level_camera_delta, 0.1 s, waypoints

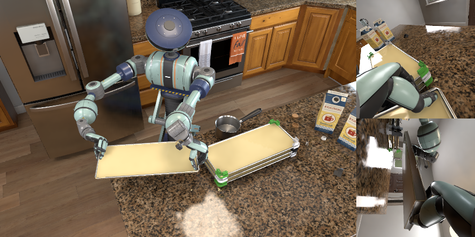R -392 1039 894, 9 32 -94, 89 -44 -6, 0, tips 14 39 125, 17 49 125, 6 45 63, -10 43 55. L 69 1049 859, -3 99 -16, -99 -5 -13, 0, tips 51 -27 119, 20 -42 116, 5 -43 113, -11 -43 112. Camera 1168, -2 67 75, 100 2 0

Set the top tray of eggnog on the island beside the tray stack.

R501504499500501501500t504531485i505472485m500500500r500500500 L499502500500498500501t500491498i499505496m500505495r501503498
